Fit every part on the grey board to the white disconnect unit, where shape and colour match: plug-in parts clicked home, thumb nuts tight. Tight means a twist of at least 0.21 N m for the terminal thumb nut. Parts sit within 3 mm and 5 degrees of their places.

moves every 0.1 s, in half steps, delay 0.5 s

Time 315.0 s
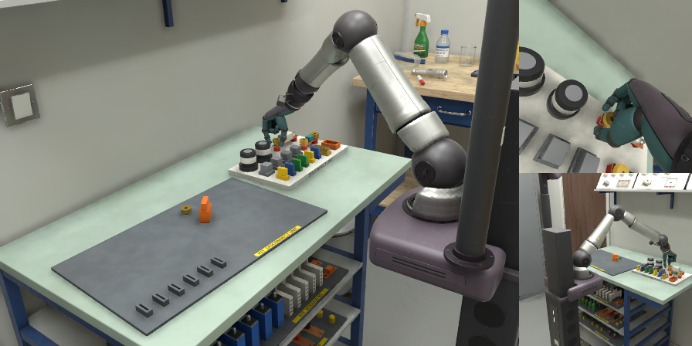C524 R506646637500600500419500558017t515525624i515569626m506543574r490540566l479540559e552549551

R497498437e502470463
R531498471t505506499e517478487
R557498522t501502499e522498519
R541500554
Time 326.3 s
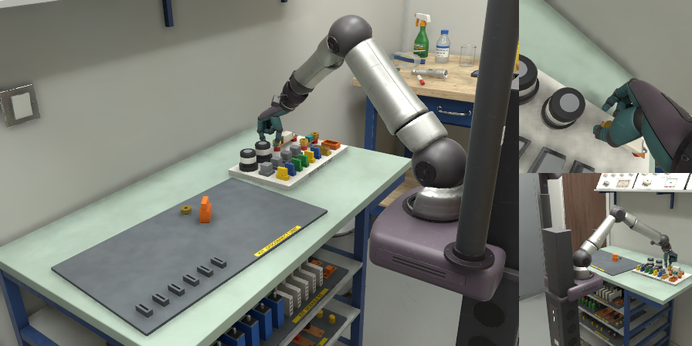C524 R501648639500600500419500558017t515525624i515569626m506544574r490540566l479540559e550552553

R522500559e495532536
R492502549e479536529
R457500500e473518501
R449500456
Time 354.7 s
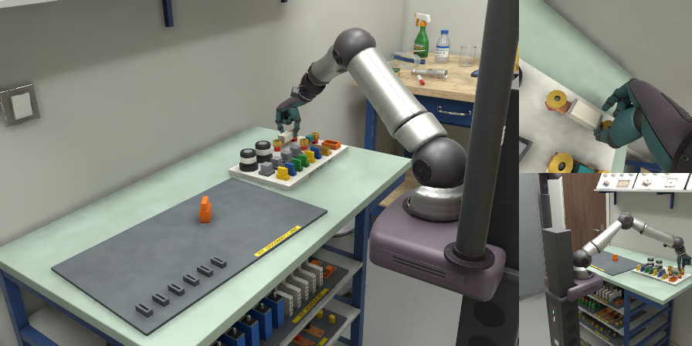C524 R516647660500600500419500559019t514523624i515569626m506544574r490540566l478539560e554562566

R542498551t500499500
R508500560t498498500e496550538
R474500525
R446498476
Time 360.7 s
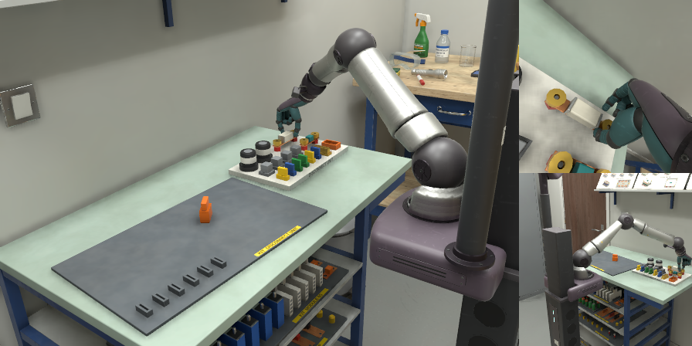C524 R516647660500600500419500559020t514522625i515569626m506544574r490540566l478539560e555562566

R545498486t504503499e516484495
R557498522e519508518
R542498551t500498501
R508500560t498497501
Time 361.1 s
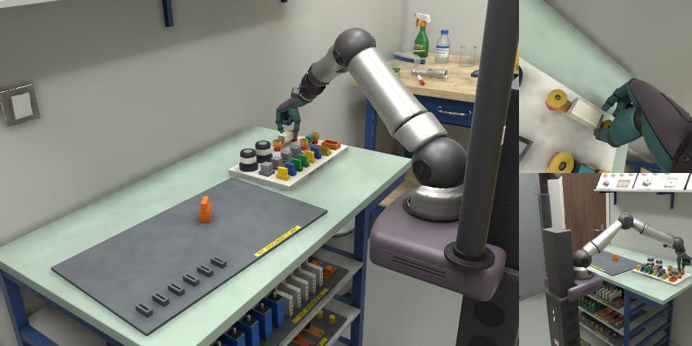C524 R516648660500600500419500559018t514523625i515569626m506544574r490540566l478539560e554562566

R474500525
R446498476
R462498444
R495498438
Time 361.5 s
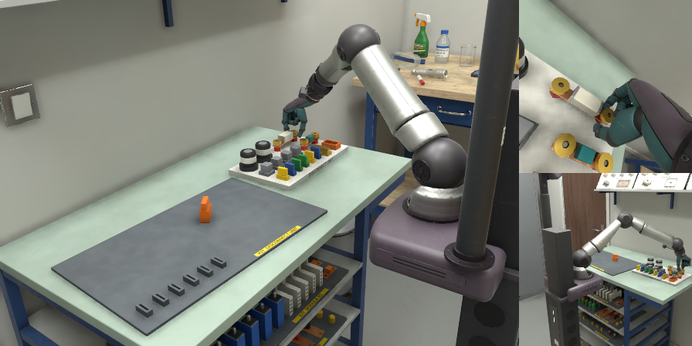C524 R522647659499600500419499558016t517527624i516573626m506544574r490540566l478539560e557559566

R530498470t505506499
R556498520
R542498551t500501500
R508500560
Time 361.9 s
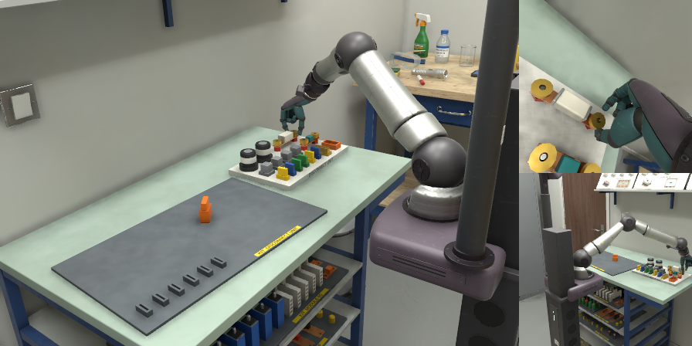C524 R519648663500600500419500559022t510520625i515569626m506544574r490540566l478539560e556564569

R472500526t499499500e479536516
R446498476
R461498442
R497496437t504502500
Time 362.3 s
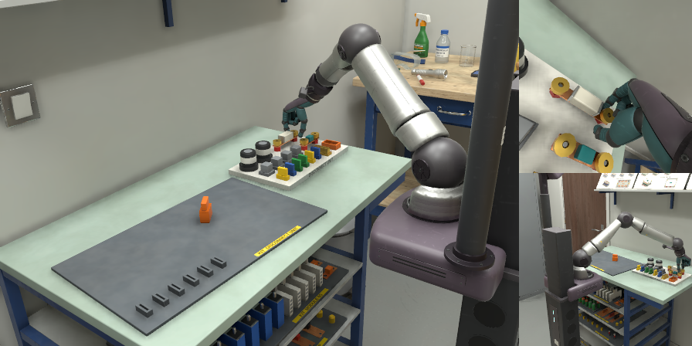C524 R523647660499600500419499558018t516525624i516573626m506544574r490540566l478539560e557559566

R530498470501496502500t506506500
R554498521500492500500t502503500
R539500554500488500500t500501500
R505500559500486500500
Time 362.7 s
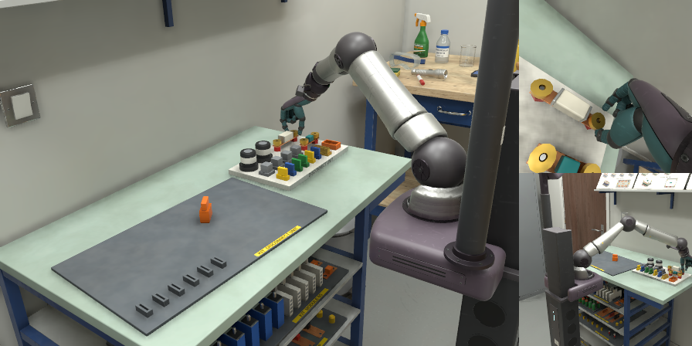C524 R519648663500600500419500559022t510520624i515569626m506544574r490540566l478539560e556565569

R473500523500486500500
R450498471500484500500
R466496458500480500500t500498500i500502500
R500494490500468500500t504500500e512520519
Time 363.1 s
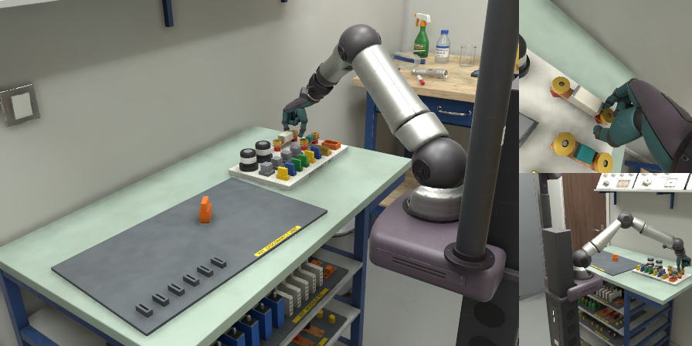C524 R522647660499600500417499556019t516525624i516573626m506544574r490540566l478539560e557560566

R524496515500460500500t506504500i500501500e524544542
R524498505500454500500t504505499
R511498484498462501500
Rt499501500
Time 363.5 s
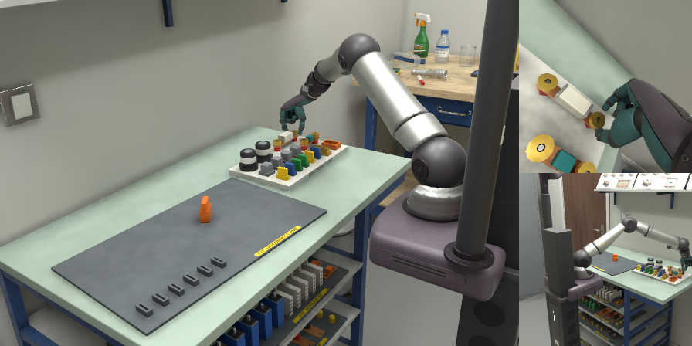C524 R519648663500600500412500548021t510520625i515569626m506544574r490540566l478539560e558566571

R501498492501492502500
hold
hold
R500498497500500500500
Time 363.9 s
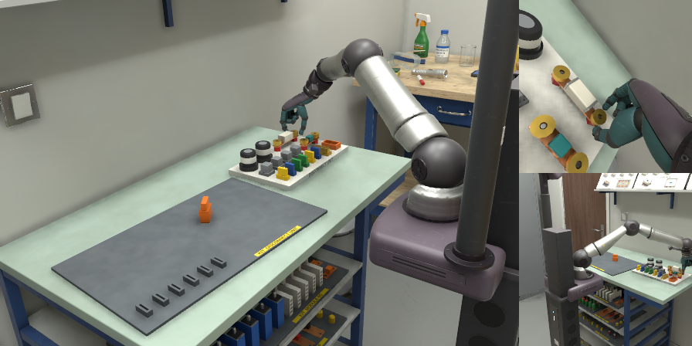C524 R521648663500600500403500525020t516523624i515571626m506544574r490540566l478539560e561570575

Rt500505500i500494500
hold
Rt500505500i500494500
Rt500505500i500494500
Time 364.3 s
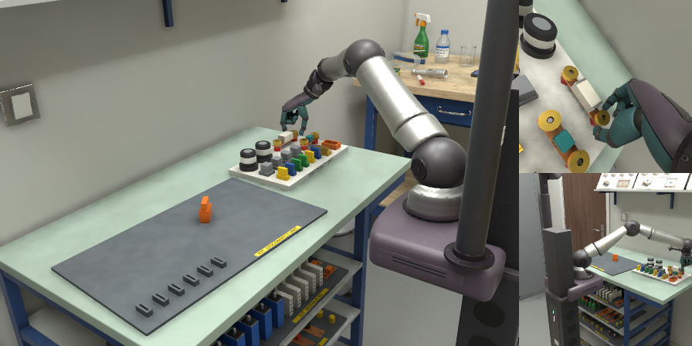C524 R521648661499600500402499519019t515523625i515571626m506544574r490540566l478539560e562570576

Rt500503499i500495499
Rt500509497i501489496m500500498r500500498l501500498
Rt501516495i502484494m500500497r500500497
Rt501517495i503483494m500500497r500500497l501500497
Rt501517495m500500497r500500497
Rm500500497r500500497l501500497
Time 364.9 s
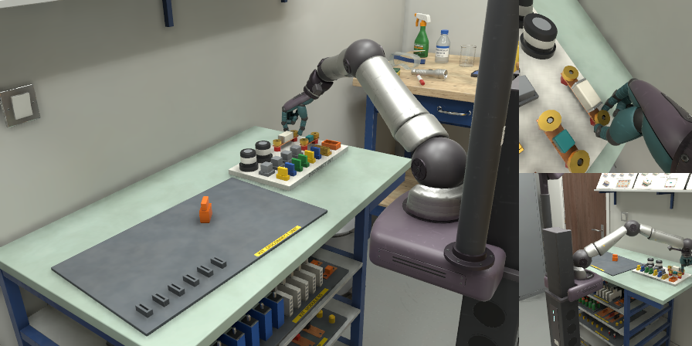C524 R521647661500600500402500519012t515528625i515565626m506544574r490540566l478539560e562570576

Rm500500497r500500497
Rm500500497r500500497l500500498
Rm500500497r500501497l500500498
hold
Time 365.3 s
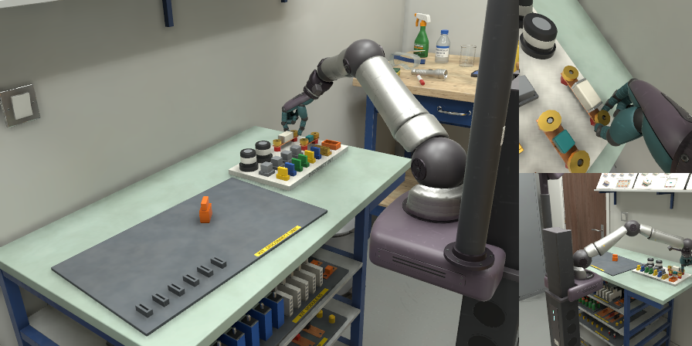C524 R521648661500600500402500519010t515529624i515564625m506544571r490540563l479539557e562570576

R502496496500508500500t502525491i504475490m500500497l500501499
R502496496500522500500t503529489i505471488m500500497r499501499l500501499
R502496496500534500500t503530488i506470487l500501499
R502496499500538500500m500501498r500501499l500501499
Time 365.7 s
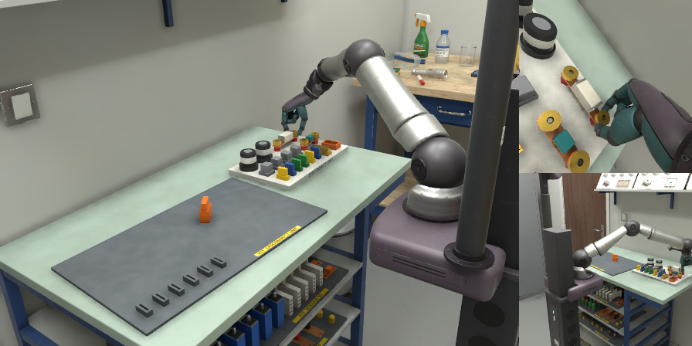C524 R521648661500600500402500519010t515529624i515564625m506544568r490540559l479539554e562570576

R502496499500540500500r500501499
R502496499500542500500
R502496499502542499500
R502496499502542499500
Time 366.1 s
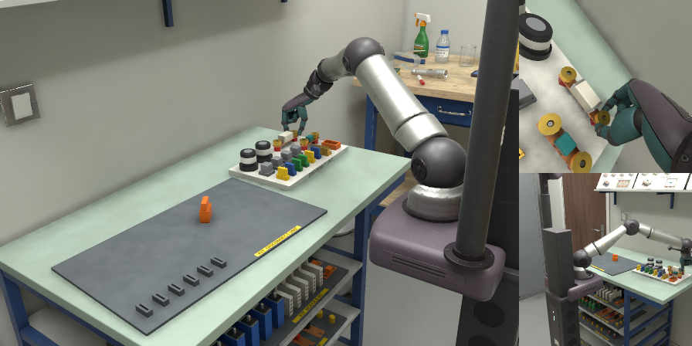C524 R521648661500600500404500527010t514529624i515564625m507544564r490541557l479540552e562569575

R503496500502542499500t508530488r500501499l500501499
R503496500500542500500
R503496500500536500500e465496474
R504496499502528499500
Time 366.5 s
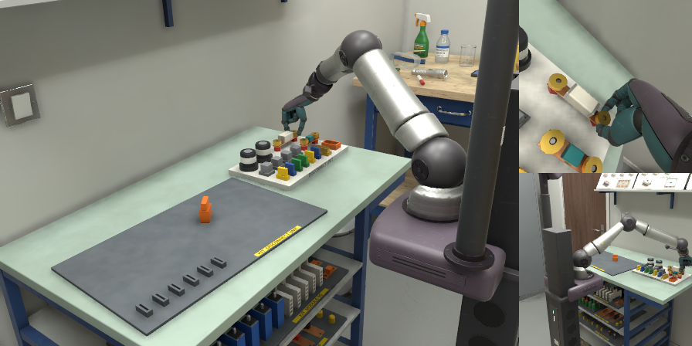C524 R521648661499600499413500550010t512529624i515563625m507545562r490542556l478541552e559564570

R504496499502520499500t510530488i505472488
R504496499502516499500
R504496499500514500500
R502496499500514500500
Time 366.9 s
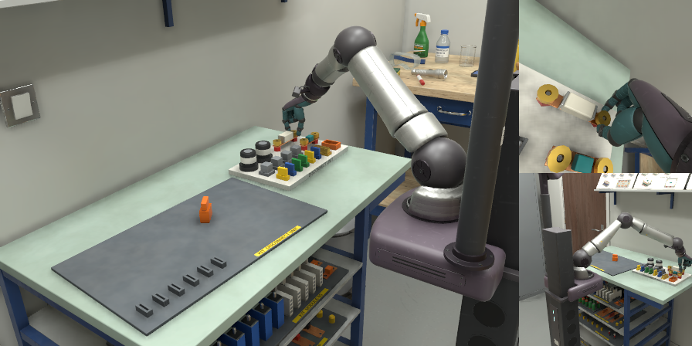C524 R521648661499600500429500570010t511529624i515563625m507545562r490543556l478542551e555560565

R502498499500514500500t512530488i503471487
R502498499500514500500
R503498498500514500500
R503498498499514498500
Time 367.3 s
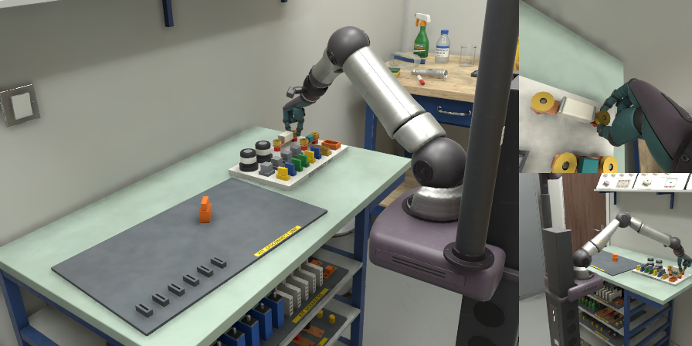C524 R521648661500600500438500578010t511530624i518563625m507545562r490543556l478542551e551560562

R503498498499516498500t513531487i505472488
R502498499500500500500
hold
hold
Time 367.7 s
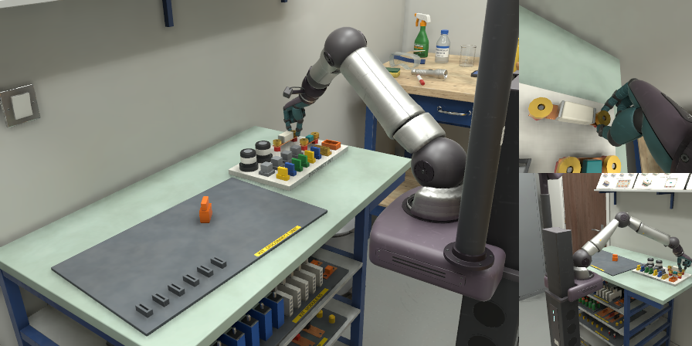C524 R521648661499600500444499583010t511529624i515563625m507545562r490543556l478542551e548560560

hold
hold
hold
R499498496500512500500t513531487i503471487
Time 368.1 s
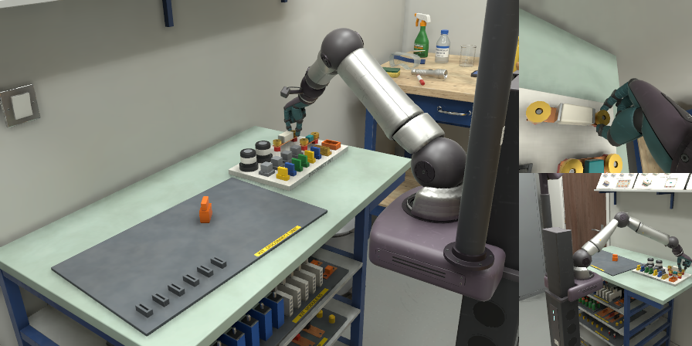C524 R521648661499600500448500585010t512529624i518563625m507545562r490543556l478542551e546560559

R499498496500526500500
R499498496500540500500
R500498497500544500500t514531487i505472488
R500498497500496500500
hold
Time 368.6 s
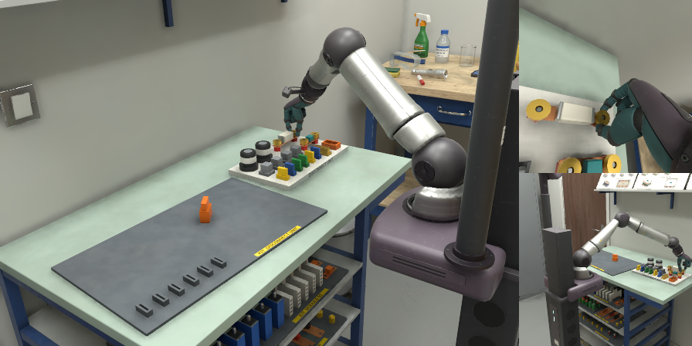C524 R521648662499600500447499585010t513529624i518563625m507545562r490543556l478542551e548560560

hold
hold
R500498497
Rt510526491i504478492
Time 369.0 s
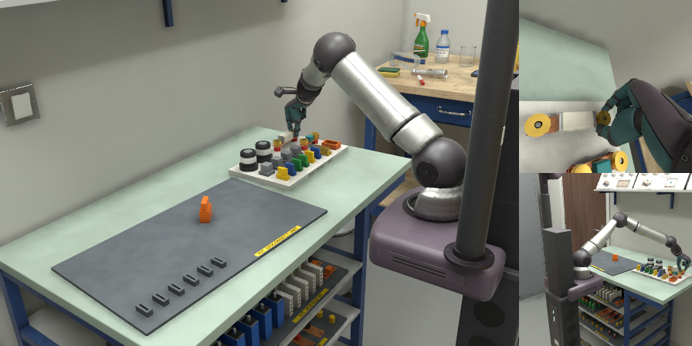C524 R521648661499600500465500594010t513529624i515563625m507545562r490543556l478542551e541562555

Rt504510498i501491498
R500496497t500499500i500501500
Rt500497500i499503500
Rt501496500i500504500
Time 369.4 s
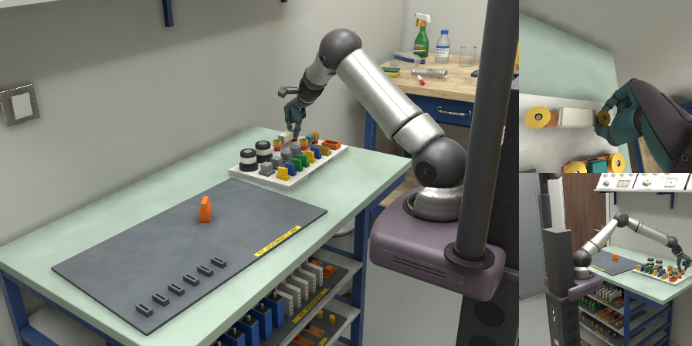C524 R521648661499600500455500589011t515529624i515563625m507545562r490543556l478542551e545560558

Rt501493500i500507500m500500502r500499502l500499501
Rt501495500i500505500m500498507r500498506l501498505
Rt500498500m500498508r500499505l501498504
Rm500499507r500499503l500500504
Rm500501505r500498504l500499504
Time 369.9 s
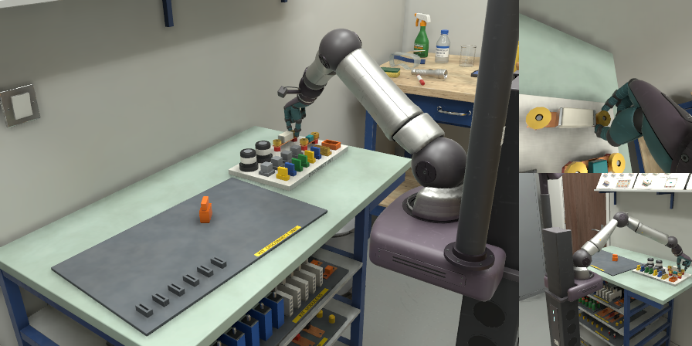C524 R521647661499600500455500589014t514526624i515566626m507545562r490543556l478542551e545560557

Rm500500502l501499504
R504498499m500500502
Rr500500502
Rr500501501
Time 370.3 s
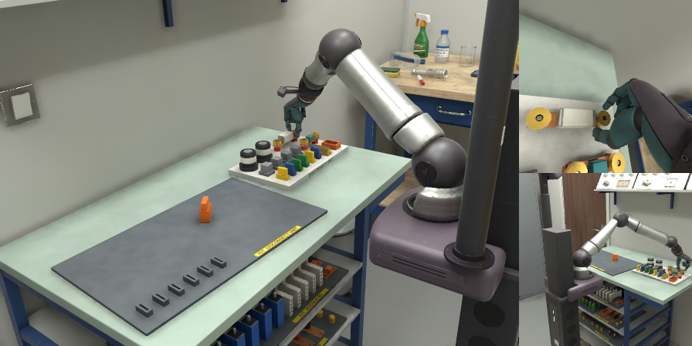C524 R521647661499600500455500589022t515521624i515572626m507543569r490541560l478540555e545560557

Rr500501501
R502500499
hold
R502490499
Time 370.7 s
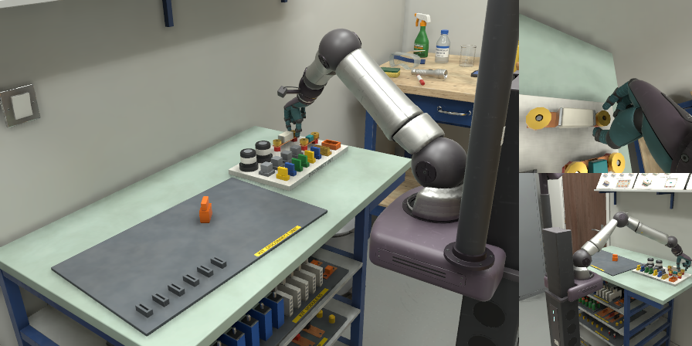C524 R521647661499600500455500589021t515521624i515572626m507543573r490539564l479539559e545560557

R500470497
R496446488500502500500
R486432468500506500500e483474452
R473430442500510500500t500493500i500507500e474466429
R460440415500512500500e467460407
R450456395500512500500t500495500i500505500
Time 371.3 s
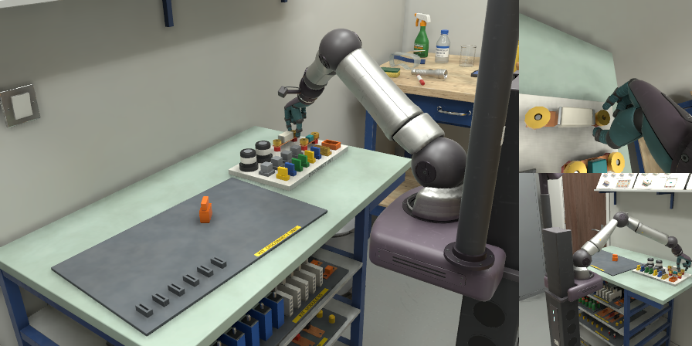C524 R521647661499600500455500589021t515521624i515572626m507543574r490540566l479539559e545560557

R444476381500514500500
R444492377499514498500
R442498375499514498500
R442500378499514498500e463502382
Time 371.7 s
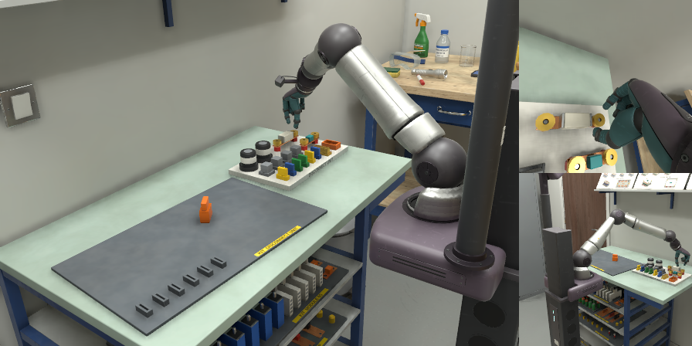C524 R519637657499600500458500591024t515520624i515574626m507543574r490540566l479539559e543556550

R442498378500514500500e465512378
R442500378499514498500e466520377
R441498377499512498500e472524378
R444500377499512498500
